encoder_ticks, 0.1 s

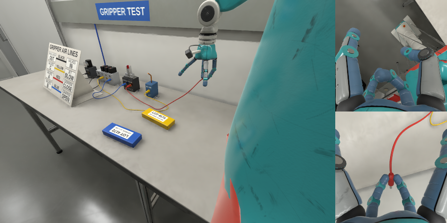R joints 9 102 -40 99 95 -60 72, 293 -609 205, -3 -4 -100, 41 -91 3, 96, tips 0 -95 109, 95 0 109, 0 15 125, -14 0 125. L joints 112 32 -58 74 -69 114 -16, 416 46 599, 0 0 -100, 0 -100 0, 50, tips 0 32 123, 73 0 123, 0 -32 123, 17 0 79. Torso joints 663. Base. Head -57 35. Camera 123 -74 414, 44 -69 -58, -84 -54 0
2148,3204,1592,3179,3132,1370,2867,96,0,-95,109,95,0,109,0,15,125,-14,0,125,3322,2410,1386,2892,1259,3344,1869,50,0,32,123,73,0,123,0,-32,123,17,0,79,663,0,0,2048,1397,2451

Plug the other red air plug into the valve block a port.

2171,3211,1610,3145,3174,1321,2727,81,0,-95,108,95,0,110,0,2,119,-2,0,119,3322,2410,1386,2892,1259,3344,1869,49,0,32,123,73,0,123,0,-31,123,17,0,79,663,0,0,2048,1397,2451
